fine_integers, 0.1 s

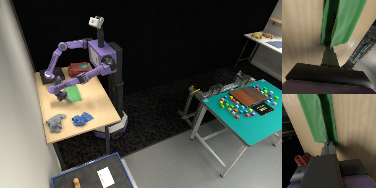R 449 -171 827, -60 21 -77, 77 -9 -63, 5. L 480 110 828, -59 28 -76, -77 9 63, 2. Base. Camera 761 1651 2219, -47 -60 -65, -83 56 8
44869,-17134,82661,-19152,-16122,4590,484,48011,11036,82828,17104,-20793,-9032,190,0,0,0

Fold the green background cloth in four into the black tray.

44976,-17306,82696,-19155,-16119,4585,1693,48105,11187,82826,17171,-20811,-9081,1298,-1,0,0
